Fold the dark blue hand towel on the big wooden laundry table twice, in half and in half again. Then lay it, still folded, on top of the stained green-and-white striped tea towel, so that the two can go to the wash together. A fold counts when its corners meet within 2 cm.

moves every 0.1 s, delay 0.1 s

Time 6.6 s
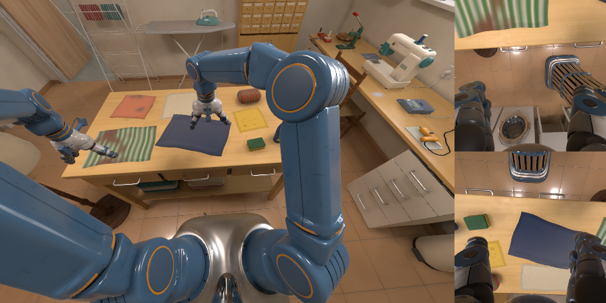C556 R482610362500600500400500492115t500428616i515570617m485570617e532536306 L377615324500600500600500508115t500572616i515429617m485429617e419526269

hold
R500497500 L500497500
R500490500e500491500 L500490500e500491500
R500483499e500482500 L500483499e500482500
R500481499e500480500 L500482499e500480501
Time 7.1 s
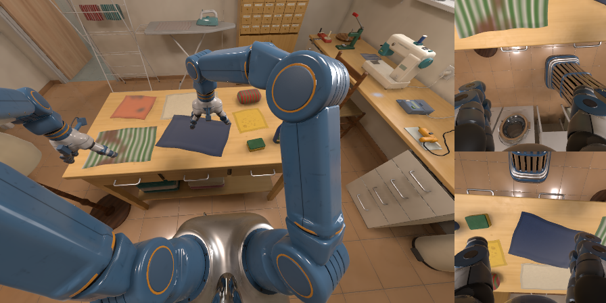C556 R482610362500600500400500492115t500428616i515570617m485570617e532537306 L377614324500600500600500508115t500572616i515429617m485429617e420527269

R500487499e500486500 L501487499e500486501
R500494500e500493500 Le500493500
hold
hold
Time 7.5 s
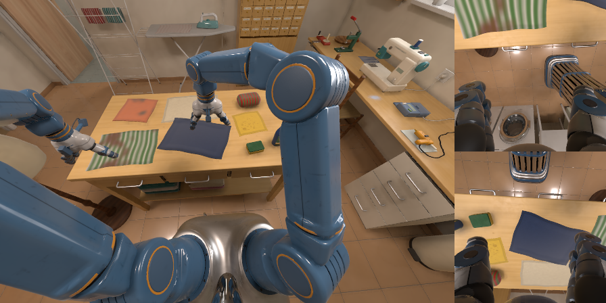C556 R482611362500600500400500492115t500428616i515570617m485570617e532536306 L378615324500600500600500508115t500572616i515429617m485429617e419526269

hold
hold
R501508500501506503500t500504500i500495500m500495500 L504507509502507502500t500495500i500506500m500506500
R501518501502512506500t500511500i500489500m500489500 L508516518504514505500t500489500i500511500m500511500
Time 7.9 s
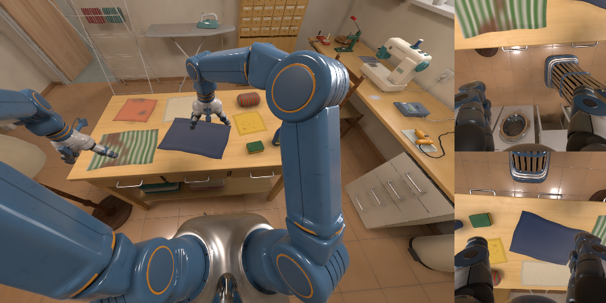C556 R482611362499600500400499493115t500428616i515570617m485570617e532536306 L378615325500600501600500507115t500572616i515430617m485430617e419526269

R502522501502514507500t500511500i500489500m500489500 L509520521505516506500t500488500i500512500m500512500
R503522501503515507500t500510499i500490499m500490499 L509520521505516505500t500489499i500510499m500510499
R502521500503515507500t500510499i500490499m500490499 L509519520505517505500t500490499i500511499m500511499
R501520500503514507500t500511500i500489500m500489500 L509519520505517506500t500489500i500511500m500511500
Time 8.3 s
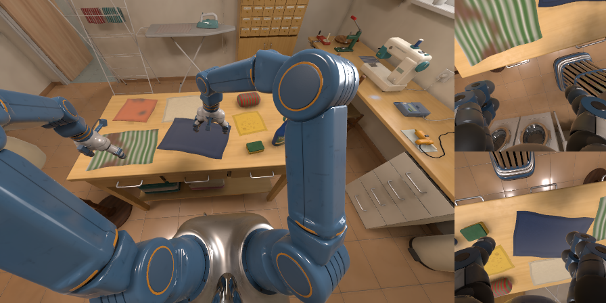C556 R483621362489599505402489515094t500441616i515557618m485557618e534535306 L382624334493599508598509482093t500559616i515443618m485443618e420528274

R502521501502514508500t500511500i500488500m500488500 L509519521505516506500t500488500i500512500m500512500
R502521501502514508500t500512500i500488500m500488500 L510519521505516506500t500488500i500512500m500512500
R502521501503514507500t500511500i500489500m500489500 L509519521505516505500t500495500i500504500m500504500
R501521500503514507500t500503500i500498500m500498500 L509519520505516505500t500497500i500503500m500503500
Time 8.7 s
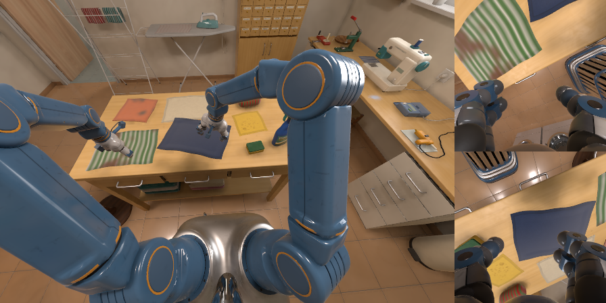C556 R483630363480597512409477535069t500453616i515545618m485545618e536535306 L386633344487598518589519459067t500546616i515456617m485456617e420530280

R501521500502514507500t500501500i500499500m500499500 L508519519505516506500t500498500i500502500m500502500
R502521500502514507500t500501500i500499500m500499500 L509519520505516506500t500499500i500501500m500501500
R502521500503514507500t500506499i500495499m500495499 L509519521505516505500t500494499i500505499m500505499
R501521500503514507500t500502500i500498500m500498500 L509519521505516505500t500498500i500502500m500502500
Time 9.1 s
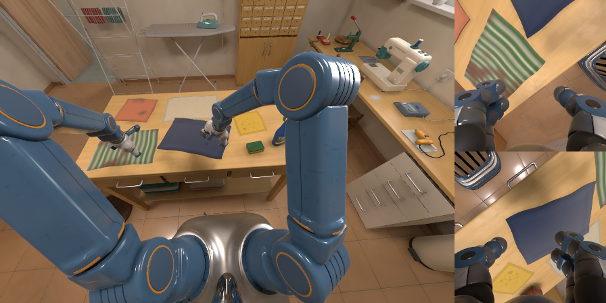C556 R484640363473594521422466553063t500457616i515542618m485542618e536537307 L390642353485595528574530440064t500544616i515457617m485457617e420535286

R501521500503514507500t500503500i500498500m500498500 L508519520505517505500t500498500i500502500m500502500
R502521501503514507500t500507499i500494499m500494499 L509520520505517505500t500494499i500505500m500505500
R502521501502514507500t500502500i500499500m500499500 L509519520506516506500t500498500i500501500m500501500
R501521500502514507500t500499500 L509519521506516506500t500494499i500505499m500505499
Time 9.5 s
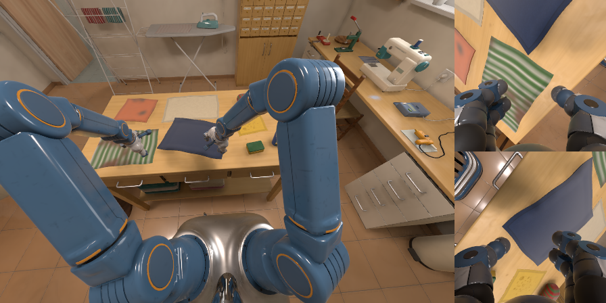C556 R485649364469590531440456567053t500462616i515538617m485538617e532539309 L394651362486591539554540426055t500539616i515461617m485461617e418541293

R501521500503514507500 L509519521505516505500t500501500i500500501m500500501
R501521500503514507500 L508519520505516505500i500499500m500499500
R501521500502514507500 L509519520505516505500i500499500m500499500
R502522501502514507500 L509519520505516505500
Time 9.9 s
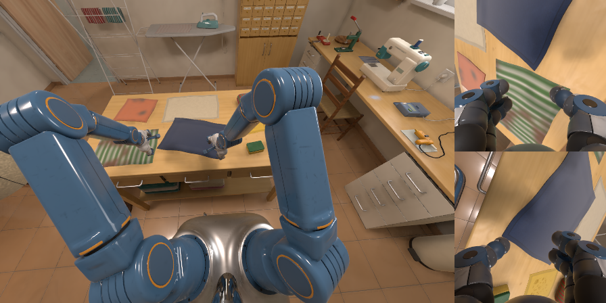C556 R485659364467585541461448576056t500460616i515538617m485538617e527544312 L397660372490587549531549419054t500539615i515462617m485462617e416550299

R503522501503515507500 L509519521505516506500
R502520500503514506500 L508518519505515505500
R500511499502508504500 L505511511503510503500
R500503499
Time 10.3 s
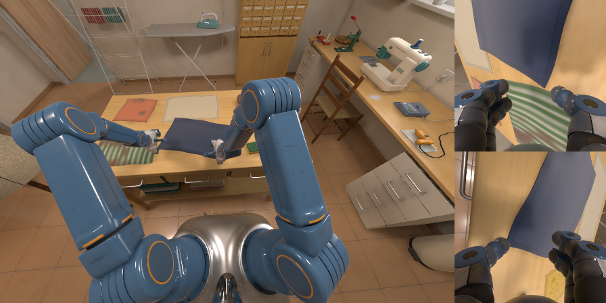C556 R486668364469580551482443580056t500460616i515538617m485538617e522551316 L401668380495583556508556418055t500539615i515462617m485462617e413560304

R501499499500500500500
hold
hold
R499500500
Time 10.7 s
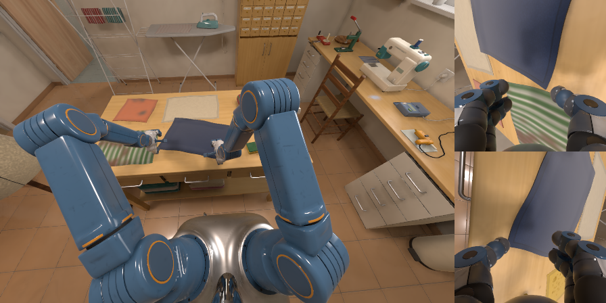C556 R486668364468580551483442580056t500460616i515538617m485538617e521552317 L401668380496582557506557418055t500539615i515462617m485462617e412561304

R499500500
R499500499
hold
hold
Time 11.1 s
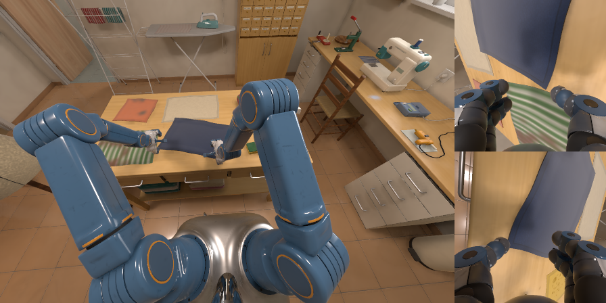C556 R486668364468580551483442580056t500460616i515538617m485538617e521552317 L401668380496582557506557418055t500539615i515462617m485462617e412561304

hold
R497499517504500500500 L507500517504500500500
R493500534508500501500 L514500534509500501500
R493501537510500501500 L514500537510500501500
R495501530510500501500 L512500530510500501500
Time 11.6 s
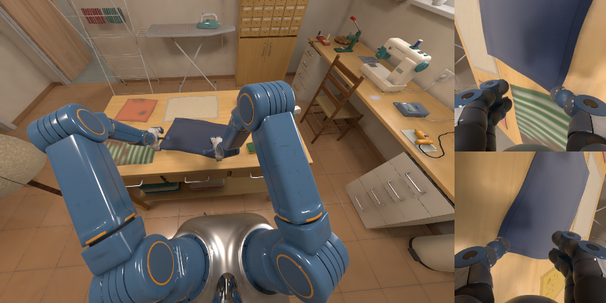C556 R484668372468577556483438576056t500460616i515538617m485538617e520555319 L404668388495579562506562422055t500539615i515462617m485462617e416564309

R496500518509500500500 L507501518509500501500
R498502510507500500500 L504502510507500501500
R499508504 L503507505
R500512502 L501512501
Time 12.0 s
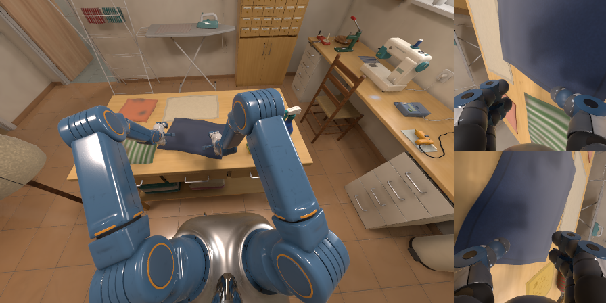C556 R482669381468569565484428568056t500460616i515538617m485538617e517561321 L408669397495570571505571430055t500539615i515462617m485462617e421569314

R500508500 L500508499
L499502499
hold
hold
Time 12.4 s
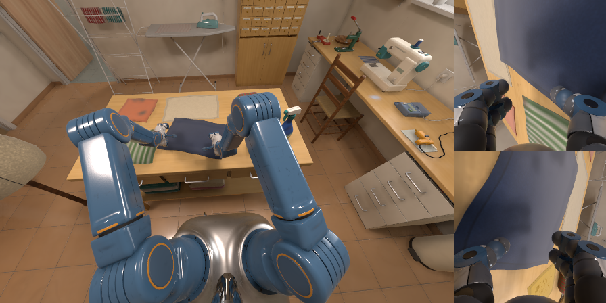C556 R482673382467568565484428567056t500460616i515538617m485538617e517564322 L408672398494570572505572431055t500539615i515462617m485462617e421572314

hold
hold
R501499499
hold
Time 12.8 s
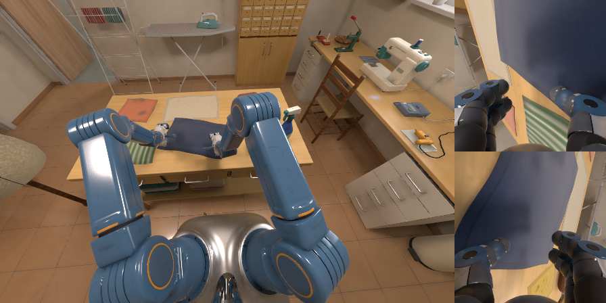C556 R482673381467568565484428567056t500460616i515538617m485538617e517564322 L408672398494570572505572431055t500539615i515462617m485462617e421572314

hold
hold
hold
R500502500 L500501499
R500503500
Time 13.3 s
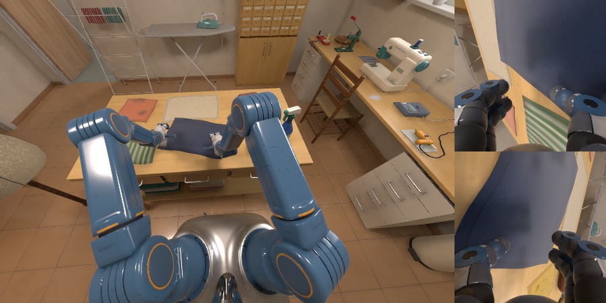C556 R482673382467568565484428567056t500460616i515538617m485538617e517564322 L408672398494570572505572431055t500539615i515462617m485462617e421572315

R500503499 L500501500
R500502499 L501501500
R500503500
R500502500 L500500500
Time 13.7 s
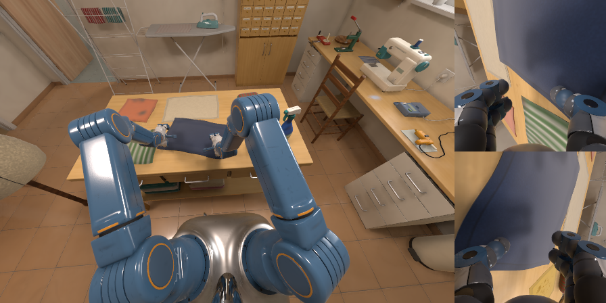C556 R482674381467568565484428567056t500460616i515538617m485538617e517565322 L408673398494570572505572431055t500539615i515462617m485462617e421572315

hold
L500500499
hold
hold
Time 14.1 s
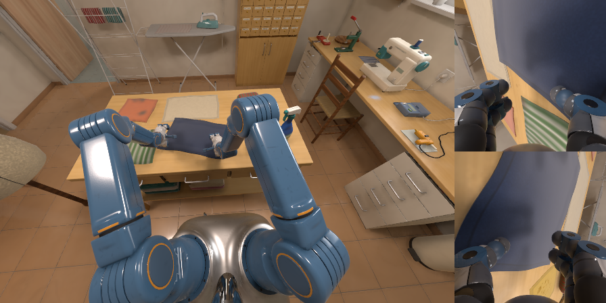C556 R482675381467568565484428567056t500460616i515538617m485538617e517565322 L408673397494570572505572431055t500539615i515462617m485462617e421572315

L500500500
R500501500 L500501500
R500502500
L500501500
R500502500 L500501500
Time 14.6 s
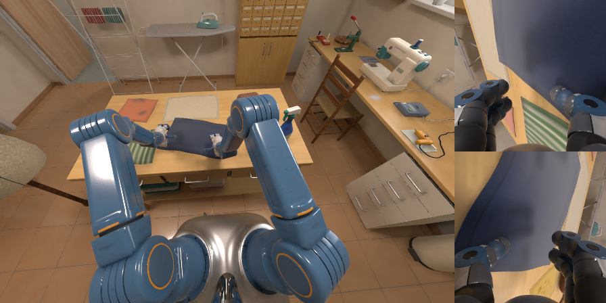C556 R482675382467568565484428567056t500460616i515538617m485538617e517566323 L408674398494570572505572431055t500539615i515462617m485462617e421573315

R500502500 L500501500
L500501500
hold
Rt500498501
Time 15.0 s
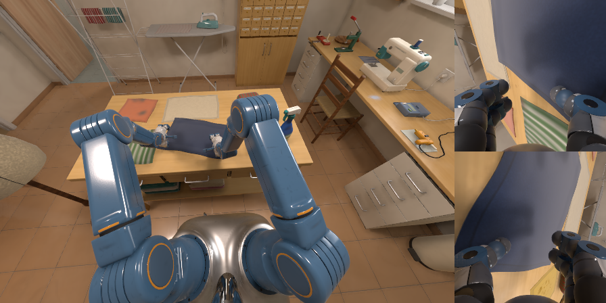C556 R482675382467568565484428567055t500461616i515538617m485538617e517566323 L408674398494570572505572431055t500539615i515462617m485462617e421573315

hold
Rt500497501
hold
R500502500 L500501500
hold
Rt500497500 L500501500
R500503500t500496500 L501501500
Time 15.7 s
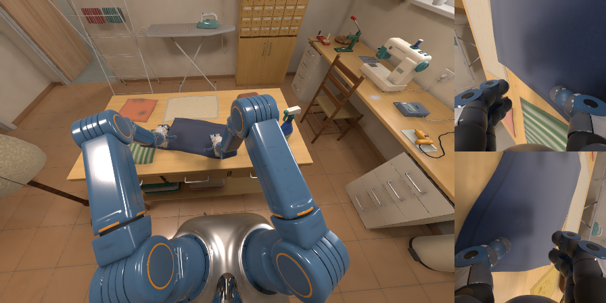C556 R482675382467568565484428567055t500461616i515538617m485538617e517566323 L408675398494570572505572431055t500539615i515462617m485462617e421574315

hold
R500502500 L500501500
Rt500495501
hold
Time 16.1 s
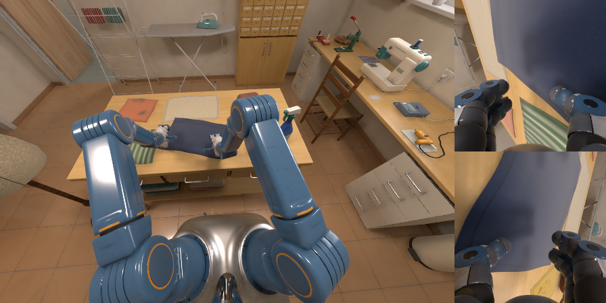C556 R482675382467568565484428567055t500461615i515538617m485538617e517566323 L408675398494570572505572431055t500539615i515462617m485462617e422574316

Lt500501501
Rt500495501
L500501500
L500502500
Rt500495501 Lt500502500
L500502500
hold
L500502500
hold
Rt500494500 Lt500503501
L500502500t500504501
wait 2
R501503498 L500502498
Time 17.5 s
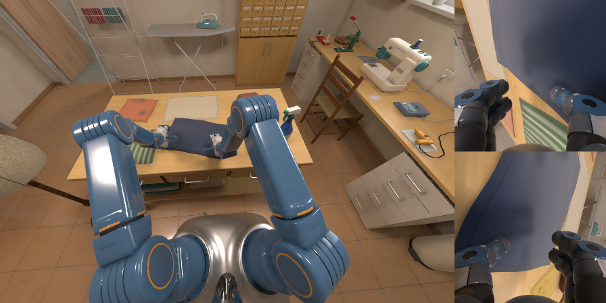C556 R482675382467568566484428567056t500460616i515538617m485538617e516566323 L408675398494570572505572431054t500539616i515462617m485462617e422574316

R502503496 L501502494500499499500
R504503493 L501502489t500505500
R506503490500500500500t500494501 L502501485500500500500
R507503488 L503501482
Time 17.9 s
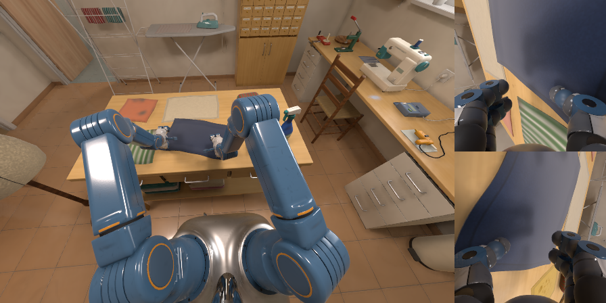C556 R483675380467568566484427567056t500460615i515538617m485538617e517566323 L408675395494569572506572431054t500539616i515462617m485462617e422573315

R507503488 L504501480
R508503487 L505502477t500505500
R509502485 L506502475t500505501
R510502484 L506502473
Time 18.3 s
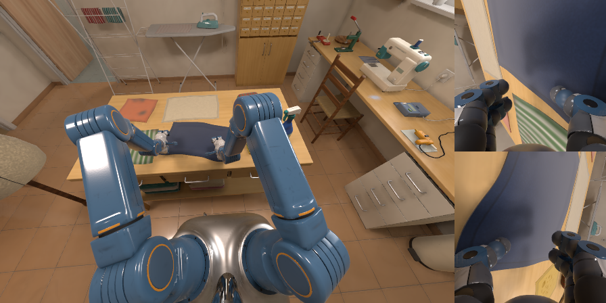C556 R486675375467568566484427567055t500461616i515538617m485538617e518565323 L411675386494569572506572431055t500539615i515462617m485462617e423569314

R510503484t500493501 L506502472t500506501
R510503484 L506502471
R510503484 L506502471
R510503485t500492501 L506502471
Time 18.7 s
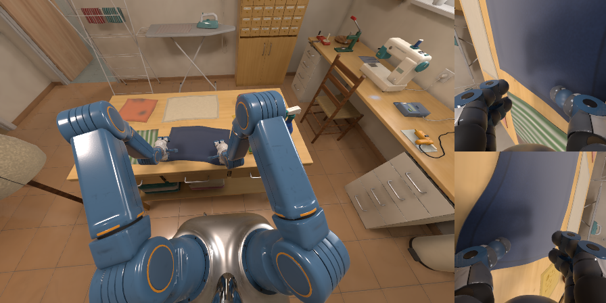C556 R490675369467567566484427567055t500461616i515538617m485538617e519563322 L413675374494569572506572431055t500539616i515462617m485462617e423564313

R510503485 L507502471
R510503485 L507502473
R510503485t500492501 L506502474
R509503486 L505502476
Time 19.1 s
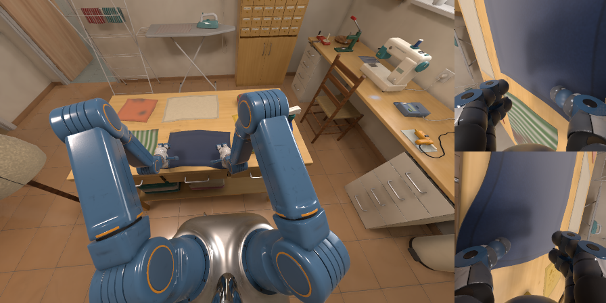C556 R493675364467567566484427567055t500461616i515538617m485538617e521562322 L416675363494569572506572431055t500539616i515462617m485462617e423562312

R508503487 L504502478t500507500
R507503489t500491501 L504502480
R507503491 L503502483
R506503492 L502502488t500507501
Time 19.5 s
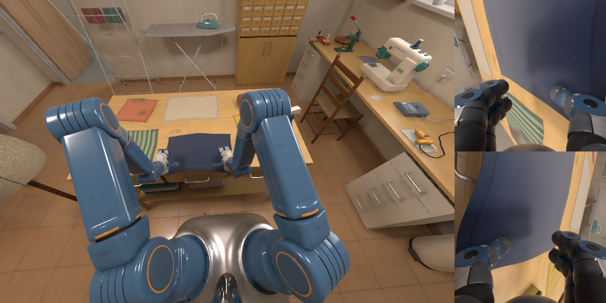C556 R495675359467567566484427567055t500461616i515538617m485538617e522562323 L419675355494569572506572431055t500540616i515462617m485462617e423560311

R504502494 L501501491
R503500496 L500499495
R502497498t500491500 L499496497
R502491498 L499490498
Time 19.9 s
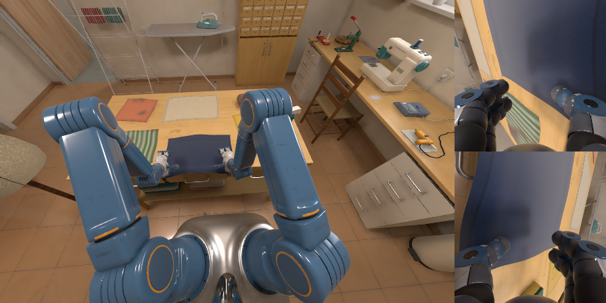C556 R496674358467568566484427567057t500459617i515538617m485538617e522561322 L419675352494569572506572431057t500542616i515462617m485462617e423560310

R502487497501500500500 L499486497501500500500t500504500
R504490491504500500500t500499500 L499490491503500500500t500498500e500495497
R507497484505500500500t500505499 L498497483505500501500t500495499
R511501476506500501500t500507499 L497501475506500501500
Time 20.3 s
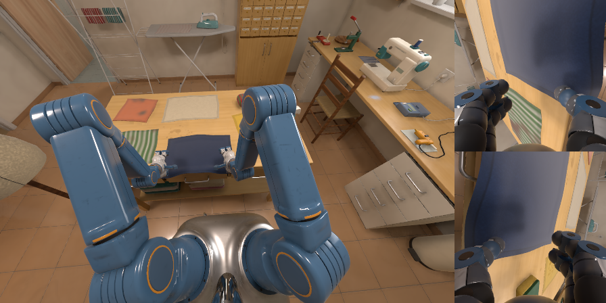C556 R498671355467566568484425564063t500453616i515538617m485538617e523558321 L418670349494567574506574433060t500545616i515462617m485462617e422556308

R515502469507500501500 L495502467507500500500
R517502462507500500500 L494502460507500500500t500498500
R518502461506500500500t500502500 L494502458506500500500
R512502475 L496501474504500500500
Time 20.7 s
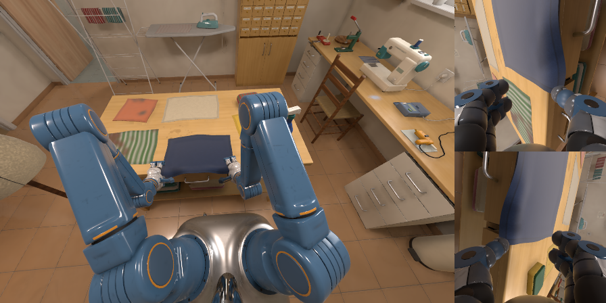C556 R505671340467559574485419557057t500459616i515538617m485538617e521565324 L417671334494560580505580440056t500541616i515462617m485462617e416562308

L499501492
hold
R500500500
L500500499
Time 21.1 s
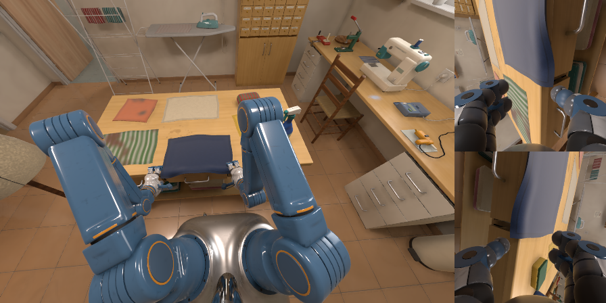C556 R507672336467557575485418556056t500460616i515538617m485538617e521569325 L416672329493558581505582442056t500540616i515462617m485462617e412566307

hold
L500500499
hold
L500500499
R500499500501500500500
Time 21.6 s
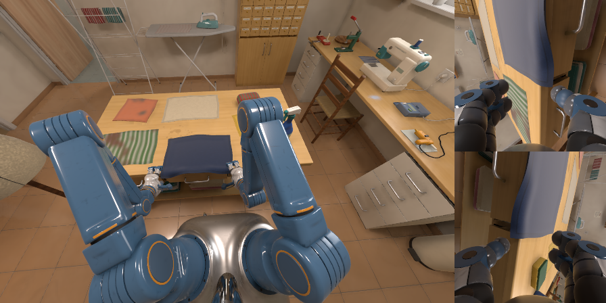C556 R507672336467557575485418556056t500460616i515538617m485538617e521569325 L416672329494558581505581442056t500540616i515462617m485462617e411566307

hold
hold
R498518497506500501500e488534507 L501518498506500501500
R496535495512500501500 L502534495512500501500
